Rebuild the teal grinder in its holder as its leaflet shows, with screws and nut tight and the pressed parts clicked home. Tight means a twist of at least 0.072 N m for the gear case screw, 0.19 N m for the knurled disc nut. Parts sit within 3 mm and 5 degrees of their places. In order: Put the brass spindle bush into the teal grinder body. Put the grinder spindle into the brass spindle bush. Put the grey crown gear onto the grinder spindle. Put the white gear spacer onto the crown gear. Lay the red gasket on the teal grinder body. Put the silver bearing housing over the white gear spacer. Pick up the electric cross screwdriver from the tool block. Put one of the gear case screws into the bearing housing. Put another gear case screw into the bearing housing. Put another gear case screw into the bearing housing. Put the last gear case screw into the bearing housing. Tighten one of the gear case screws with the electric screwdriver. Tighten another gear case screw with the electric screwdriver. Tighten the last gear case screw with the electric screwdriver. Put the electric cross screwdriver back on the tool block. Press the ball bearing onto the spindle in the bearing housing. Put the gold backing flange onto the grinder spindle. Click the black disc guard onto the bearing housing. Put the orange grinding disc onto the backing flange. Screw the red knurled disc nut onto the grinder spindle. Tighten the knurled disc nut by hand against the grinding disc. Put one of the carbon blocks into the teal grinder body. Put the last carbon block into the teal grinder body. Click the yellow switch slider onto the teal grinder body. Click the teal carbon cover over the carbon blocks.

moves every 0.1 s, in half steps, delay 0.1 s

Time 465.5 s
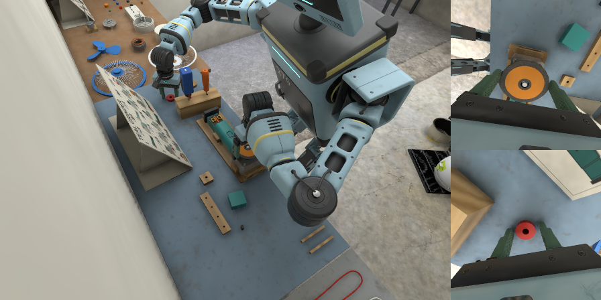C554 R440714481500600500401500511053e478640545 L525687388500600500415500448098e551638316

L501506498
L500506500
L500508500
L500508500
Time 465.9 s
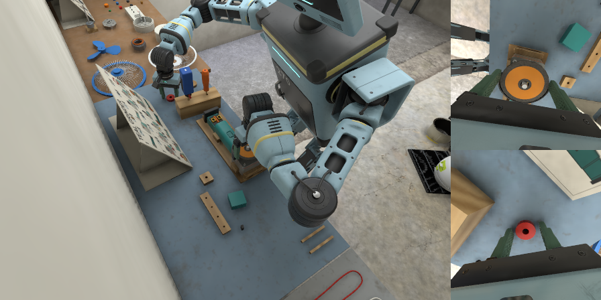C554 R440714481500600500401500511053e478640545 L525688388500600500415500448098e552639316

L500508500
L500506500
L500506500
L499506502
